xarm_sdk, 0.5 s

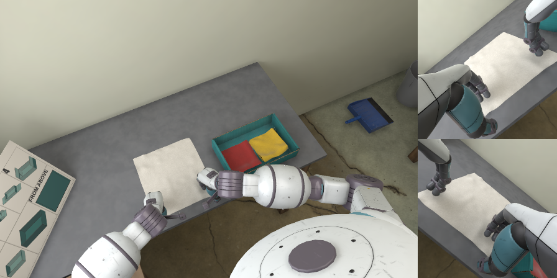R 562 -82 783, -9 0 -100, 100 5 -9, 52, tips 21 22 153, 30 94 155, 5 95 155. L 583 123 781, -9 2 -100, -97 23 9, 52, tips 21 -22 153, 30 -94 155, 6 -94 155. Base. Camera 112 144 2007, 46 -24 -85, -51 -86 -4
right.set_servo_cartesian([562.4, -82.0, 782.6, -175.0, 0.0, 92.6])
right.set_gripper_position(370)
right.move_thumb(21.1, 22.2, 153.2)
right.move_index(30.3, 94.3, 155.0)
right.move_middle(5.4, 94.7, 154.9)
left.set_servo_cartesian([582.6, 122.7, 780.6, 175.0, 0.1, -103.4])
left.set_gripper_position(368)
left.move_thumb(20.8, -22.3, 153.0)
left.move_index(29.8, -94.2, 154.8)
left.move_middle(5.7, -94.3, 154.8)
base.move(0.0, 0.0, 0.0)

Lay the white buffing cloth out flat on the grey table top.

right.set_servo_cartesian([563.6, -82.6, 767.6, -175.1, 0.0, 92.6])
right.set_gripper_position(373)
right.move_thumb(21.3, 22.4, 153.2)
right.move_index(30.2, 94.4, 154.9)
right.move_middle(5.4, 94.8, 154.8)
left.set_servo_cartesian([583.5, 122.8, 766.8, 175.0, 0.1, -103.4])
left.set_gripper_position(370)
left.move_thumb(21.0, -22.0, 153.0)
left.move_index(29.8, -94.3, 154.7)
left.move_middle(5.8, -94.3, 154.7)
